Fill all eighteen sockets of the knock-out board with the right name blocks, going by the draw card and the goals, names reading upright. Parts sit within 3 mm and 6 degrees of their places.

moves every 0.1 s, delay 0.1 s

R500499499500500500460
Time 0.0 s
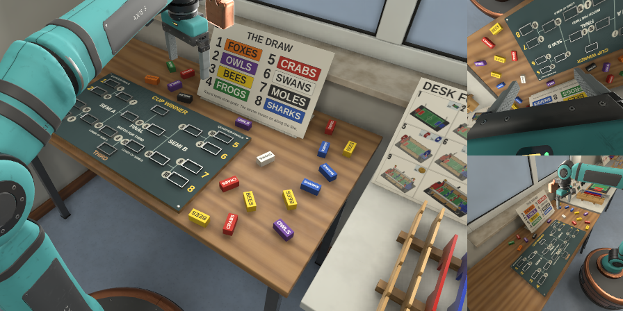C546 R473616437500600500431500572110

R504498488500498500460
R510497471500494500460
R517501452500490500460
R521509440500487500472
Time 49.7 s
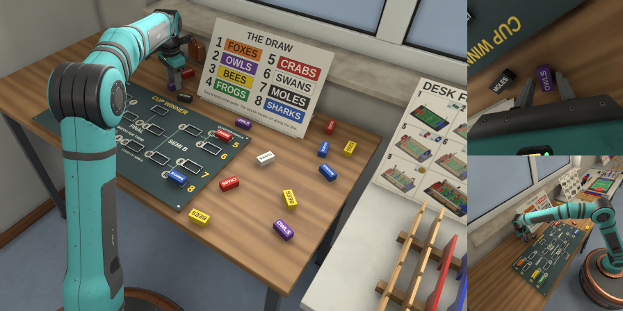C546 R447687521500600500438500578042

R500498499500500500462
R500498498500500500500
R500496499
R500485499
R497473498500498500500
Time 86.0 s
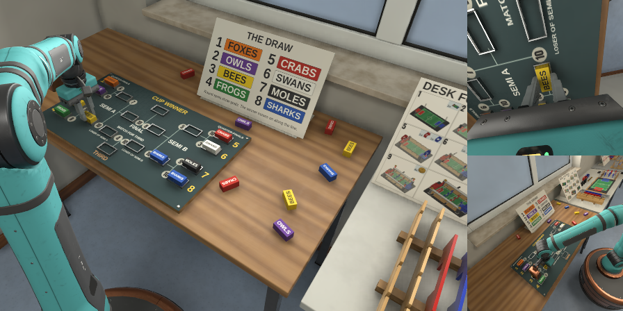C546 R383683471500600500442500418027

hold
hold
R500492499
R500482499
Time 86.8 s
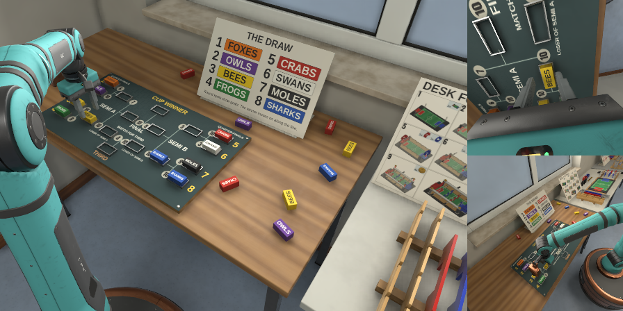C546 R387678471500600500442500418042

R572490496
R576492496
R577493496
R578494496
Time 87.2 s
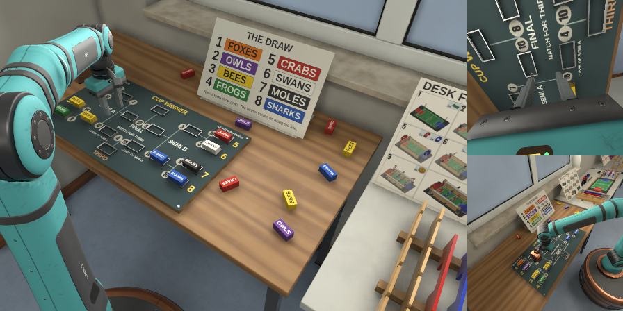C546 R409675471499600500443500418042

R579495496500499499500
R579496496
R579497496
R579498496
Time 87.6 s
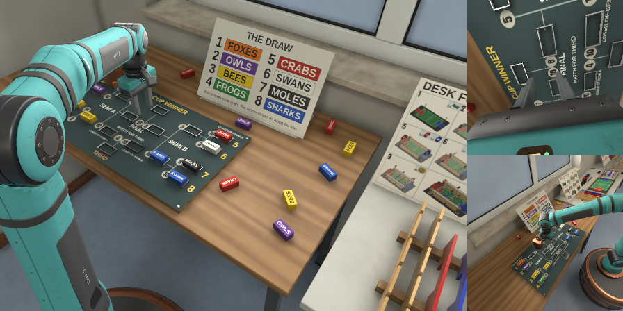C546 R432674470499600500443500418042

R579498496
R579498496500499499500
R579498496
R579499496
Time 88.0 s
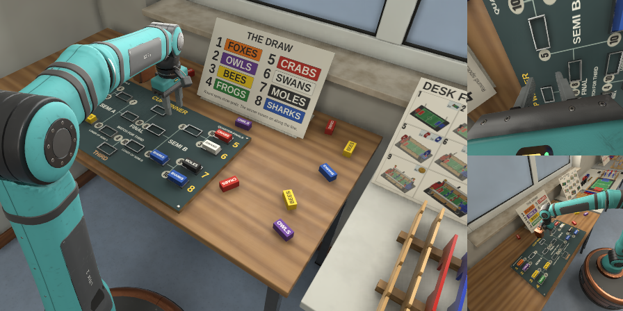C546 R456674469499600500444500417042

R579500496
R579502496
R579502496
R579503496500499499500
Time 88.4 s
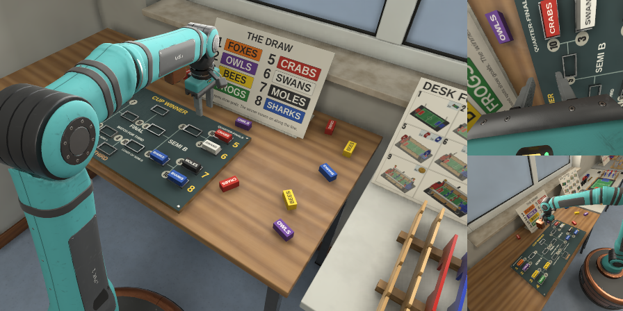C546 R480674469499600500444500417042

R574505497
R566505497
R550508497
R531511498
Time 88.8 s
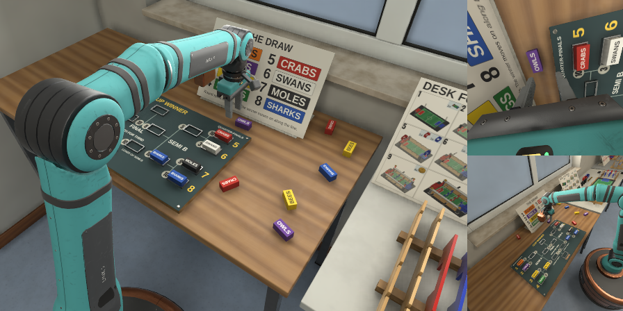C546 R502676468499600500445500417042

R515512498
R505509499
hold
hold
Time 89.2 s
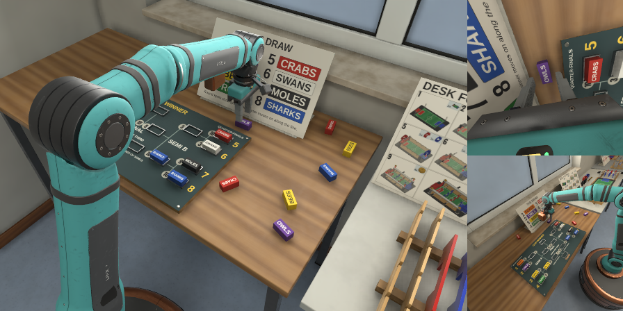C546 R508679468500600500445500417042

hold
hold
R500508499500499500500
R500517499500498500500
R500521499
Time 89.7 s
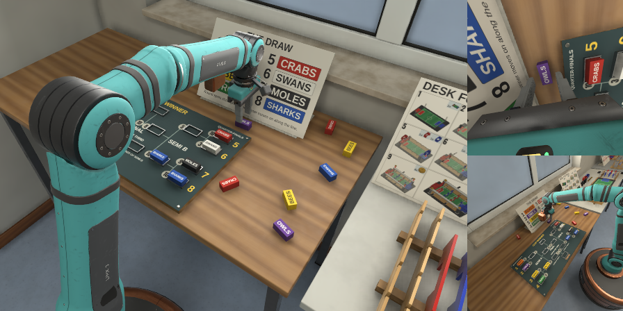C546 R508681468500600500445500416042

R500518499
hold
R500505499
R500501499
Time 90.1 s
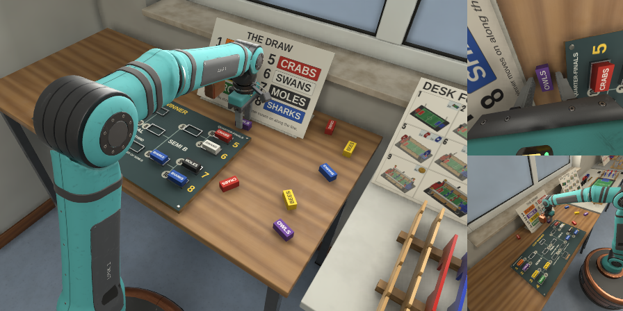C546 R508686468500600500446500416042

hold
hold
hold
R500499499500500500460
R500499499500500500460
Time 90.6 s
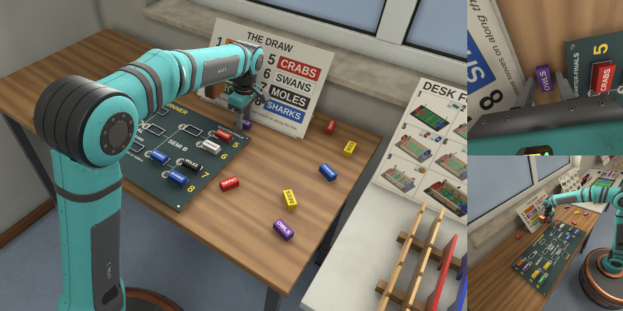C546 R508687468500600500446500416042

R500499499500500500462
hold
R500491499
R500478499
R490470502
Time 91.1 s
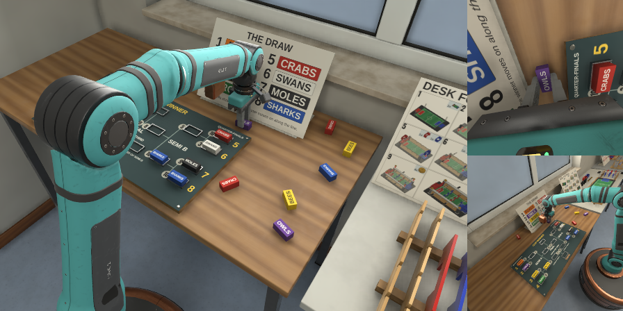C546 R508686468500600500446500416023

R473472507
R455478513
R441484519500501500500
R434487521
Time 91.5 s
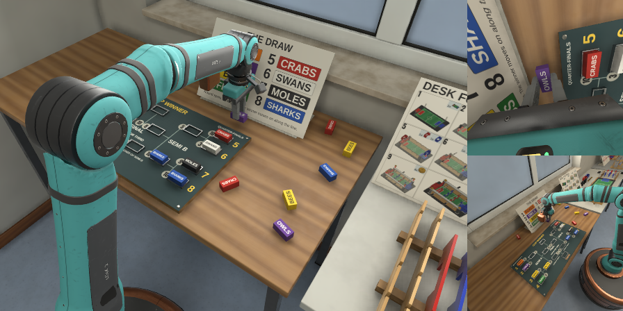C546 R502679470500600500446500416023

R431489522
R430491522501501501500
R429492522
R429493522501501501500
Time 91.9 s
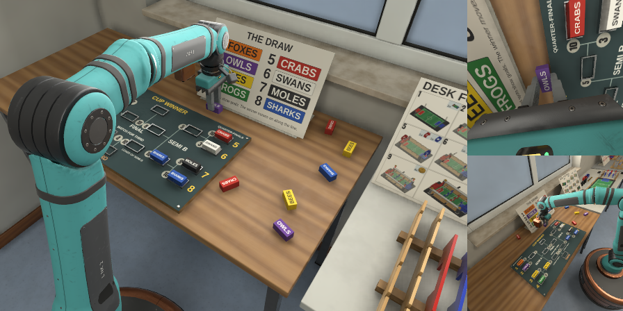C546 R482675477501600499445500416023

R428494523
R428495523
R428496523500501501500
R429496522
